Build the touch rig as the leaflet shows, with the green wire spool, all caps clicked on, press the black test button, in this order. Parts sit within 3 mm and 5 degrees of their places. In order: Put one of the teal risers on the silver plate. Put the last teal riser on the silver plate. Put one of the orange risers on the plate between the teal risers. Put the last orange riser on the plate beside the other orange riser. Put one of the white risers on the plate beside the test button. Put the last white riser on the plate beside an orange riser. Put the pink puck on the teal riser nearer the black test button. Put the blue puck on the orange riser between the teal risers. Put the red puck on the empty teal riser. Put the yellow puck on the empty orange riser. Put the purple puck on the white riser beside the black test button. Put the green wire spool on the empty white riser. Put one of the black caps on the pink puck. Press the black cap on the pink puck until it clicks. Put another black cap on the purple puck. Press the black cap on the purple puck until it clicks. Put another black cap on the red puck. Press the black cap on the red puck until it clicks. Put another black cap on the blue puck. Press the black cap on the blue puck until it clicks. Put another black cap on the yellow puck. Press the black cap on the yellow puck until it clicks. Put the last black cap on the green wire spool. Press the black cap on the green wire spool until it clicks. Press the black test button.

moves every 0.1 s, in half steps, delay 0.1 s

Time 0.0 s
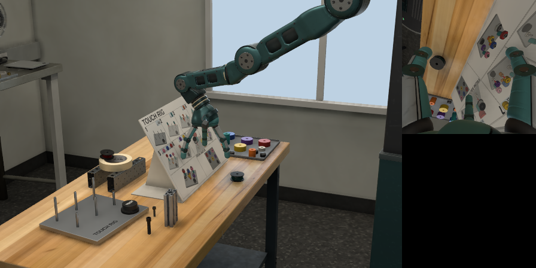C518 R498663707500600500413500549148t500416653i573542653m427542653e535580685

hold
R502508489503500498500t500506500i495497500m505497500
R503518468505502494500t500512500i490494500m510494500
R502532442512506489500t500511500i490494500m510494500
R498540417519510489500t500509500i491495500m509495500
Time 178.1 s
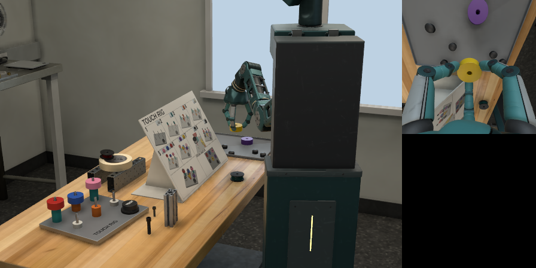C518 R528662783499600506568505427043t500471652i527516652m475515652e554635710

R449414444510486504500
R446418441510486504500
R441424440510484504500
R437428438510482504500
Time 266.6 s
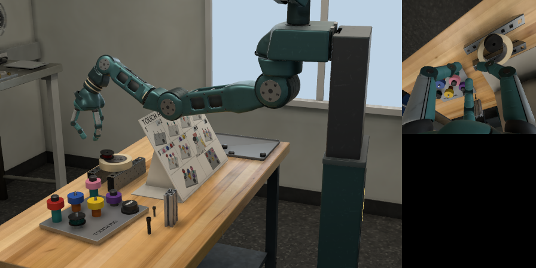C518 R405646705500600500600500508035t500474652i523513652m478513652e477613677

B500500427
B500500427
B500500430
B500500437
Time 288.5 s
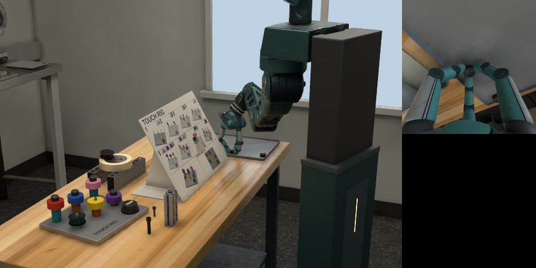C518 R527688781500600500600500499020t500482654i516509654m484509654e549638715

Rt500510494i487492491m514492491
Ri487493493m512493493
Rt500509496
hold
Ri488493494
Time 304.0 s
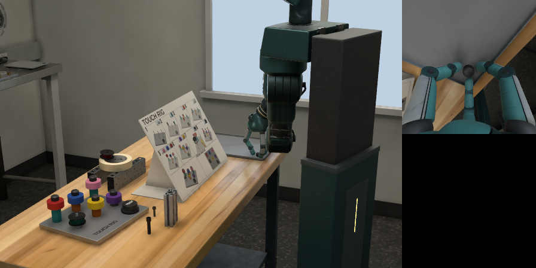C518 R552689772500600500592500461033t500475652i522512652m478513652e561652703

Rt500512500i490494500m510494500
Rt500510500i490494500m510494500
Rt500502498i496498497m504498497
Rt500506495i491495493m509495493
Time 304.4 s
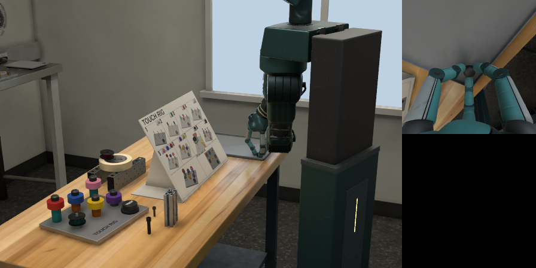C518 R552688772500600500592500461020t500483654i516509654m484509654e561652703

Rt500510494i487492491m513492491
Ri488493493m512493493
Rt500509496
hold
hold
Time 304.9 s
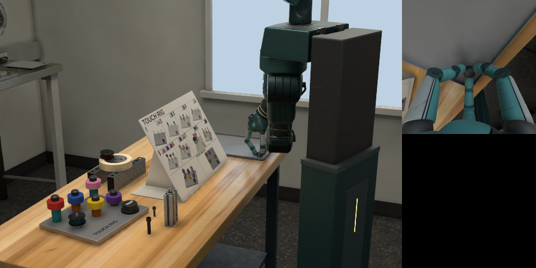C518 R552689772500600500592500461019t500483652i515509651m484509652e561652703

hold
R498476498
R494452494502500500500
R479432479510500500500
R460424460516498501500
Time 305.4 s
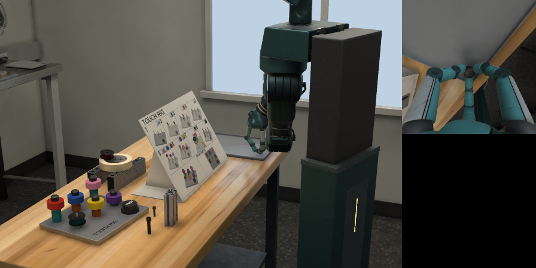C518 R551684771500600501592500461019t500483652i515509651m484509652e561652704

R440428447522496503500
R429436443524496505500
R421440442524494507500
R418442446524492507500
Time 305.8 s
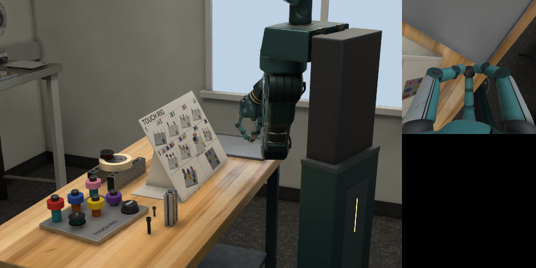C518 R540668762498599517593508464019t500483652i515509651m484509652e556658697

R418442448522492509500
R418440450519492511500
R420438454517490513500
R420438456517490513500
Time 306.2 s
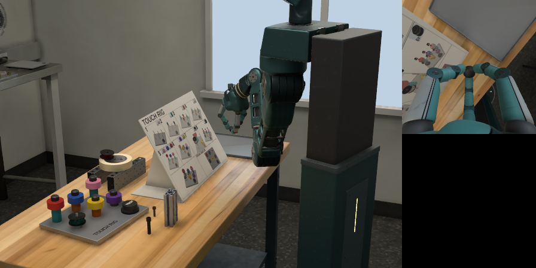C518 R522655751490594533594520471019t500483652i515509651m484509651e548661693

R420436456515490513500
R418436456513488515500
R420438456511488515500
R420438454509488514500
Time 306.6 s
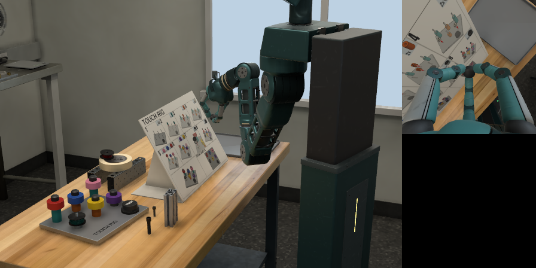C518 R504641741479588543593532482019t500483652i515509651m484509651e539659694

R420440452505488514500
R420442452505488514500
R420446450503486514500
R421448444501486514500
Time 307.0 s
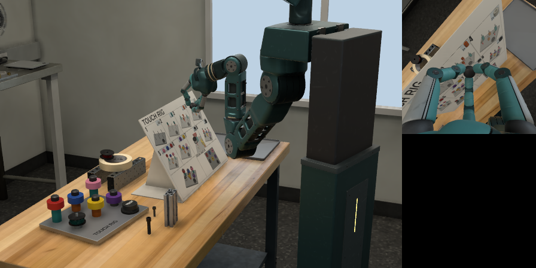C518 R486628731466582546590542492019t500483652i515509651m484509651e526653696

R421452440499486514500
R421456438497486512500
R421464432494486510500
R421472428492484508500
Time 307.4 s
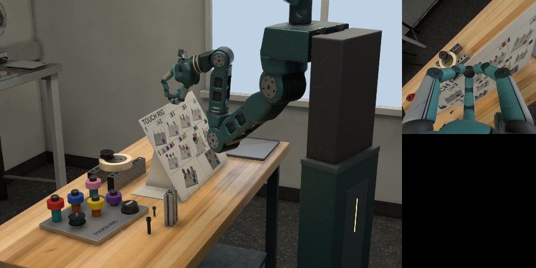C518 R469617718454578541586551501019t500483652i515509651m484509651e512647694

R424482424492484504500
R428490418492484502500
R432502413490484500500
R434512411488484495500
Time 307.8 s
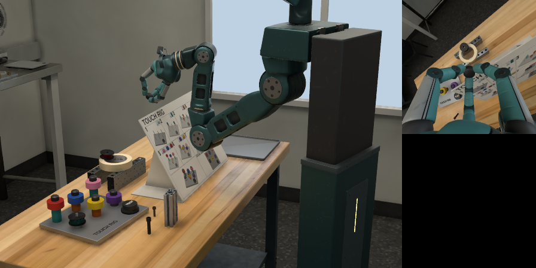C518 R452613701447579531584553508019t500483652i515509651m484509651e498642684

R438520411488482491500
R442526411490482492500
R446534411490484490500
R450540412491484486500
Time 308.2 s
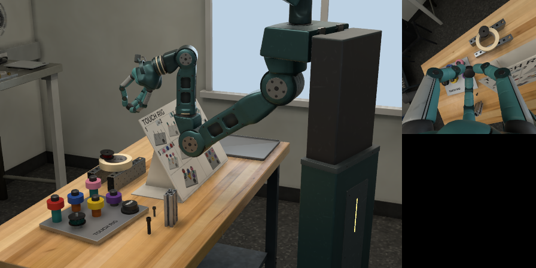C518 R438617682449584517586550514019t500483652i515509651m484509651e490642671

R452546412493484484500
R452550412493484482500
R454552414495484482500
R456554416495484482500
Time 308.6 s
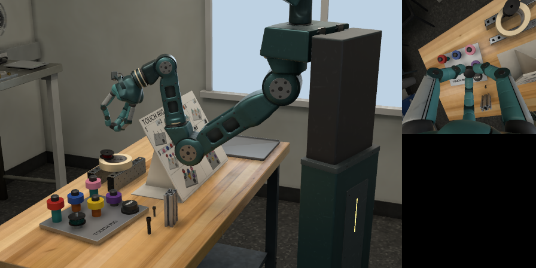C518 R428627662459591506589539522019t500483652i515509651m484509651e487644658

R458558416497484480500
R458560416497484478500
R456562418499484478500
R456564422499486478500
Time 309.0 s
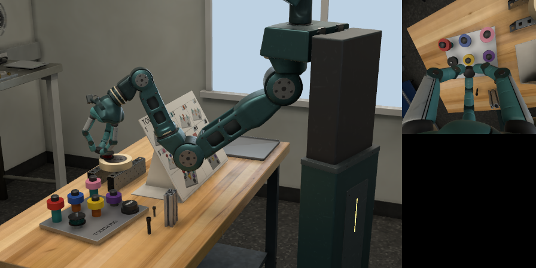C518 R419640643474596500591525532019t500483652i515509651m484509651e486644647

R455570426501486476500
R457574432501488478500
R461582442501490482500
R466586454503490484500
